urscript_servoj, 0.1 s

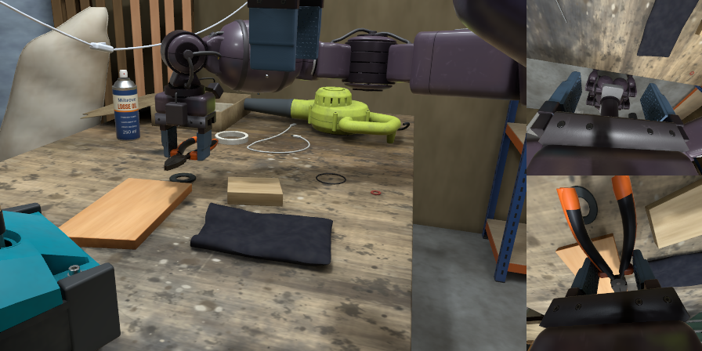R joints 115 57 -61 68 -97 94 -56, 886 -223 86, -1 1 -100, -100 -3 1, 54. L joints 148 65 -75 113 -66 97 -97, 632 70 300, 0 0 -100, 0 -100 0, 94. Torso joints 53. Camera 521 518 344, 27 -90 -35, -96 -29 2
servoj([2.0037, 0.9924, -1.0713, 1.1828, -1.7000, 1.6437, -0.9763]) # right
rq_move(109) # right
servoj([2.5873, 1.1270, -1.3146, 1.9679, -1.1458, 1.6954, -1.6963]) # left
rq_move(0) # left
set_torso([0.053])

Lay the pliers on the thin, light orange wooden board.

servoj([2.0751, 0.8209, -1.0996, 0.9933, -1.7332, 1.6399, -1.0045]) # right
rq_move(136) # right
servoj([2.5860, 1.1274, -1.3146, 1.9684, -1.1458, 1.6941, -1.6966]) # left
